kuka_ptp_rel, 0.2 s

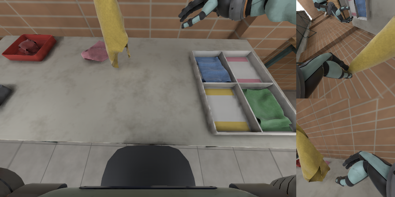R joints 87 82 -51 118 101 -46 97, 540 -109 292, 0 82 -57, 100 0 0, 35, tips 13 15 105, 18 63 106, 3 63 105. L joints 124 76 -68 109 83 -57 -11, 597 129 462, 95 18 -26, -18 98 0, 0, tips 12 -33 106, 18 -44 106, 3 -36 104. Torso joints 158. Base. Head 0 49. Camera 192 0 449, 46 0 -89, 0 -100 0

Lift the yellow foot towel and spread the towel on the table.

L: PTP_REL {A1 -2.05, A2 1.74, A3 1.67, A4 -0.88, A5 6.27, A6 6.40, A7 -11.10}
